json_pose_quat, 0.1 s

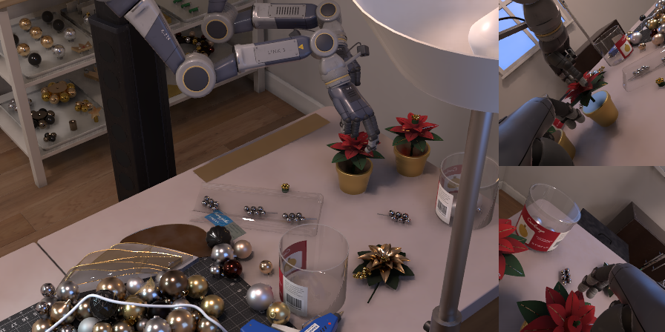R 585 58 148, 4 -1 -100, 96 -28 4, 78, tips 15 -1 124, 24 92 125, 7 92 125, -10 41 60, -22 41 54. L 436 204 124, 28 -25 -93, -69 61 -38, 88, tips 15 5 124, 24 -98 126, 6 -98 126, -10 -40 66, -22 -39 59. Base. Camera 1375 -1289 1234, -51 61 -60, 78 62 -3
{"right": {"position": [0.585, 0.058, 0.148], "rotation": [0.018, 0.801, 0.598, 0.011], "gripper": 0.078, "thumb": [0.015, -0.001, 0.124], "index": [0.024, 0.092, 0.125], "middle": [0.007, 0.092, 0.125], "ring": [-0.010, 0.041, 0.060], "little": [-0.022, 0.041, 0.054]}, "left": {"position": [0.436, 0.204, 0.124], "rotation": [0.078, -0.403, 0.895, -0.175], "gripper": 0.088, "thumb": [0.015, 0.005, 0.124], "index": [0.024, -0.098, 0.126], "middle": [0.006, -0.098, 0.126], "ring": [-0.010, -0.040, 0.066], "little": [-0.022, -0.039, 0.059]}, "base": [0.000, 0.000, 0.000]}

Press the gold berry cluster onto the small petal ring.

{"right": {"position": [0.585, 0.058, 0.149], "thumb": [0.015, 0.000, 0.124], "index": [0.024, 0.093, 0.125], "middle": [0.006, 0.094, 0.125], "ring": [-0.010, 0.041, 0.063], "little": [-0.022, 0.040, 0.056]}, "left": {"position": [0.437, 0.204, 0.124], "thumb": [0.015, 0.006, 0.124], "middle": [0.006, -0.099, 0.126]}}
